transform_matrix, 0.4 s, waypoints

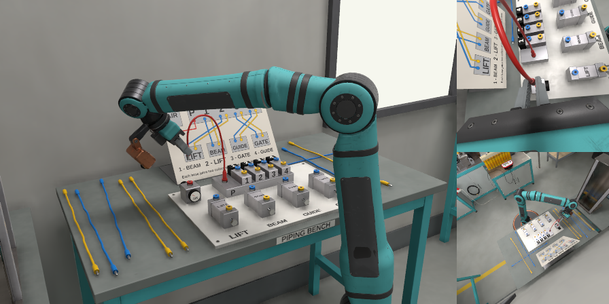R 486 368 179, 18 -58 -79, -96 -27 -2, 12. Camera -724 596 623, 90 -27 -35, -29 -96 -3
matrix: 0.198 -0.964 0.180 0.486 -0.770 -0.266 -0.580 0.368 0.607 -0.024 -0.794 0.179; gripper: 0.012

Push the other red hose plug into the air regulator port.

matrix: 0.197 -0.964 0.180 0.485 -0.769 -0.266 -0.581 0.369 0.608 -0.024 -0.794 0.132; gripper: 0.000
